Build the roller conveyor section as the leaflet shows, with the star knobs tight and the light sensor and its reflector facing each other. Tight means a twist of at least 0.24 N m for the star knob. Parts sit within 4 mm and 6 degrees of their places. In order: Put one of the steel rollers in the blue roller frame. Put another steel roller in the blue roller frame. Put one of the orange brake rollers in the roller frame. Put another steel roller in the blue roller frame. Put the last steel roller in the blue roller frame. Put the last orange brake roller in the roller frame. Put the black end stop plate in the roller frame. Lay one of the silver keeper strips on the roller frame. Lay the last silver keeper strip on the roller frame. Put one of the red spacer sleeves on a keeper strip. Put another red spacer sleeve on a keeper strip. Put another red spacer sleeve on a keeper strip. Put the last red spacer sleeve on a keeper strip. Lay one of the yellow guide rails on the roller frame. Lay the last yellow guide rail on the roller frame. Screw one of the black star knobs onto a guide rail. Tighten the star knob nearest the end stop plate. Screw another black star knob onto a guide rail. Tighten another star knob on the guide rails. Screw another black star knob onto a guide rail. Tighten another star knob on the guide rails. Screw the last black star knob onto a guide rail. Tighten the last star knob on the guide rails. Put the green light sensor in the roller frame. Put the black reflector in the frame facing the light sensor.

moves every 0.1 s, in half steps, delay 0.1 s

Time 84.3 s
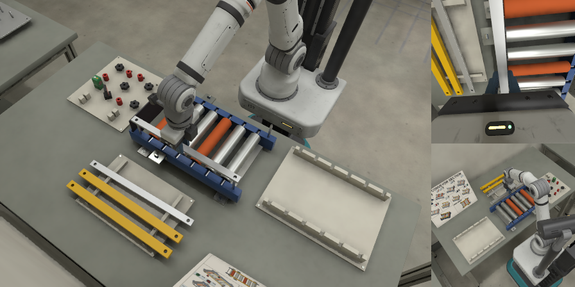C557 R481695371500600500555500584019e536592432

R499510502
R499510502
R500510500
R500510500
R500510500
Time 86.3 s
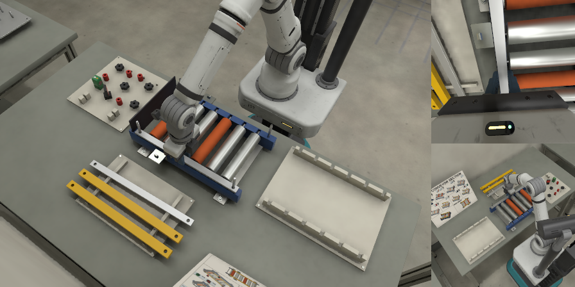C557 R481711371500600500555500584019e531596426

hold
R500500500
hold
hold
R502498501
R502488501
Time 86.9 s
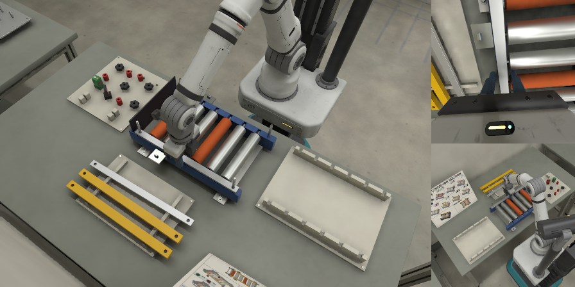C557 R480711371500600501555499584032e531596426

R498476499
R489468494
R474470483
R442482460
R409494438500498500500
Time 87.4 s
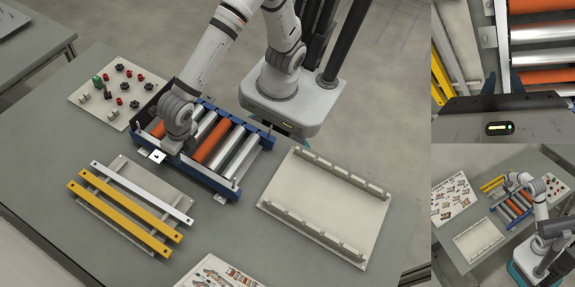C557 R478705370500600501555499584032e531596427

R392510426500496500500
R393520427498496499500
R413524440
R433524455499498502500
R461522472499498502500
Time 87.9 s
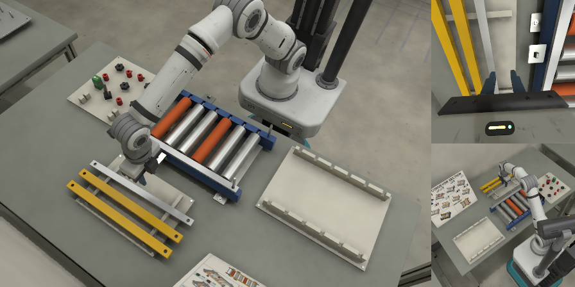C557 R452708351501600501553499585032e512616411

R479520487
R493512496
hold
hold
R500500500
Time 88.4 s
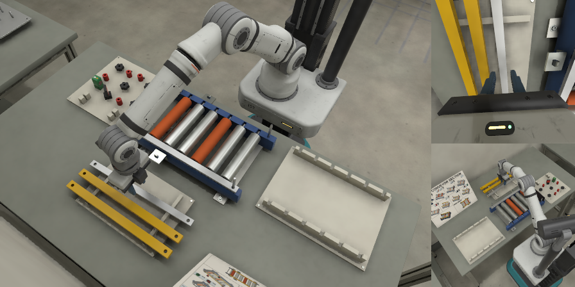C557 R448712348500600501552499585032e510619409

hold
hold
hold
R500520500
R500540500
R500544500
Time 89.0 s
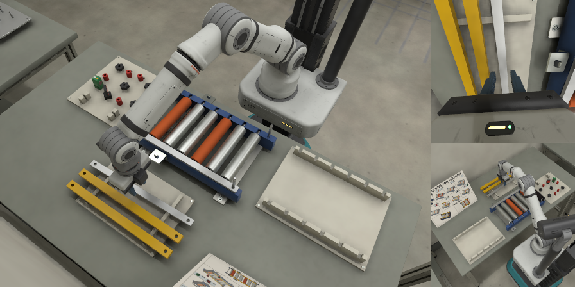C557 R448715348500600501552500585032e509619409

R500532500
R501516503
hold
R500498500
hold
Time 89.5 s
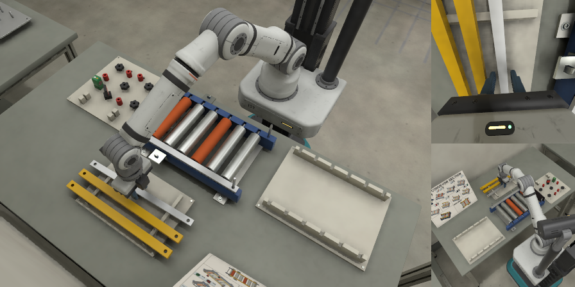C557 R448721348500600501552500585032e508622407

R500500500500500500477
hold
hold
hold
hold
hold
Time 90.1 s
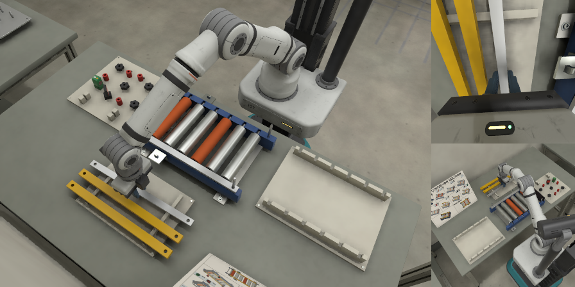C557 R448721348500600501552500585019e508622407

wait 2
R500494500
R502482501
R508454507
R519426519
R540412545
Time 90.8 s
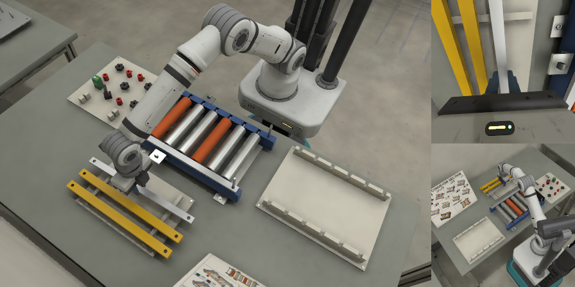C557 R449714349500600501552500585019e509620408

R560410566
R575410579
R580414583500502500500
R581424586
R581440588501502498500
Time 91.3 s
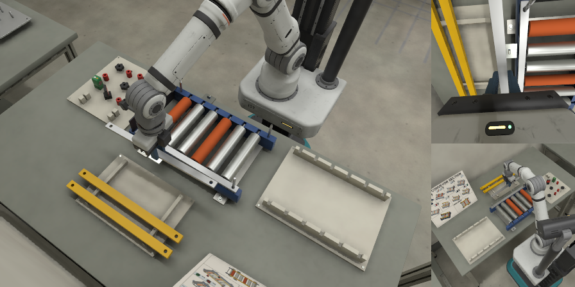C557 R468690370499600500553501585019e531595430

R581470588
R581496588
R581510586
R581510586501502498500
R581510586
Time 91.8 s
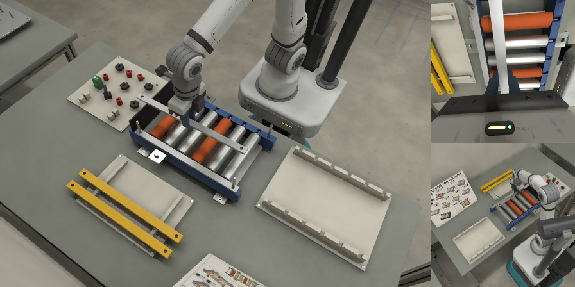C557 R487687391499600500553501585019e546586446

R579510585
R576510582503502499500
R569510573
R556510561
R540508545
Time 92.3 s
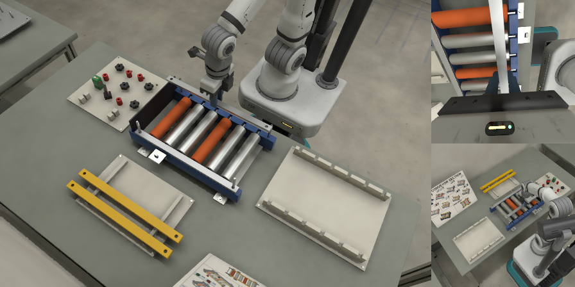C557 R506690412500600500554500584019e565583463

R523508525
R511508510500502500500
hold
hold
R500498500
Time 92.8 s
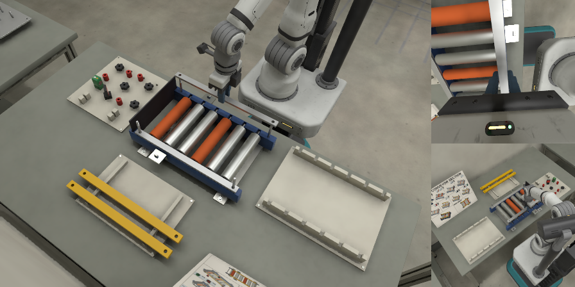C557 R511692417500600500555500584019e571583468

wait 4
R499502502
R499506502
R499510502
R500510500
R500510500
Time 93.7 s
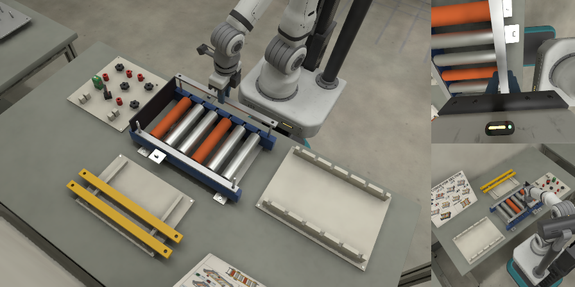C557 R511694417500600500555500584019e570583468

R500510500
R500510500
R500510500
R500510500
R500510500
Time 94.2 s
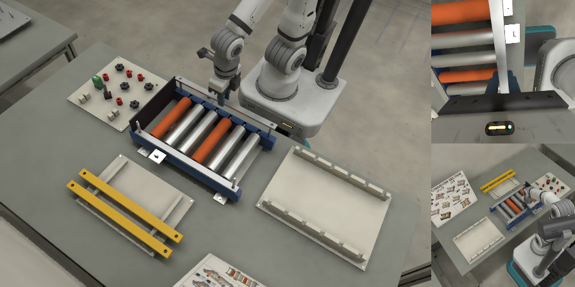C557 R511697417500600500555500584019e569583466

R500510500
R500512500
R500512500
hold
R500502500
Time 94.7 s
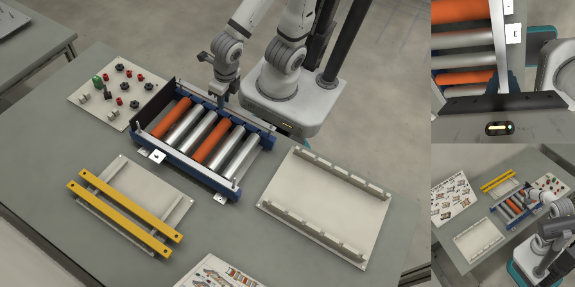C557 R511700417500600500555500584019e567583465

hold
hold
R500500500
R500514500
R500530500
R500538500
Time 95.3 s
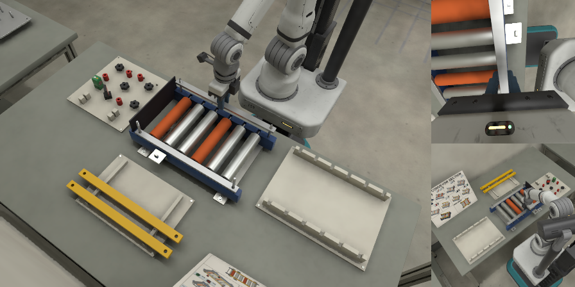C557 R511702417500600500555500584019e564583463

R500538500
R500532500
R500522500
hold
hold
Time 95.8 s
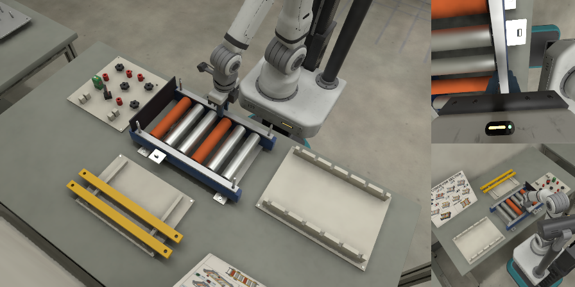C557 R511710417500600500555500584019e559583458

R500500500
hold
R500500500500500500513
hold
hold
